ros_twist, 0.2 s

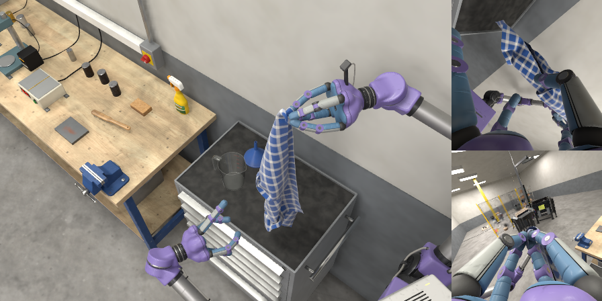R 509 -266 777, 63 78 -3, 31 -28 -91, 0, tips 0 -9 181, 13 2 182, 1 10 184, -12 -2 181. L 623 -80 293, -41 -91 -9, 91 -40 -14, 50, tips 0 35 179, 146 0 157, 0 -34 179, -146 0 157. Camera 166 390 1640, 40 -43 -81, -80 -60 -7

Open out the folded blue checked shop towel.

right_twist: {linear: {x: 0.003, y: 0.004, z: -0.007}, angular: {x: 0.24, y: 0.27, z: 0.04}}
right_gripper: {position: 0.000}
right_thumb: {thumb_x: 0.000, thumb_y: 0.000, thumb_z: 0.000}
right_index: {index_x: 0.000, index_y: 0.000, index_z: 0.000}
right_middle: {middle_x: 0.000, middle_y: 0.000, middle_z: 0.000}
right_ring: {ring_x: 0.000, ring_y: 0.000, ring_z: 0.000}
left_twist: {linear: {x: -0.007, y: -0.002, z: 0.055}, angular: {x: 0.00, y: 0.00, z: 0.00}}
left_gripper: {position: 0.041}
left_thumb: {thumb_x: 0.000, thumb_y: -0.026, thumb_z: -0.010}
left_index: {index_x: -0.012, index_y: 0.000, index_z: 0.011}
left_middle: {middle_x: 0.000, middle_y: 0.035, middle_z: -0.011}
left_ring: {ring_x: 0.009, ring_y: 0.000, ring_z: 0.003}
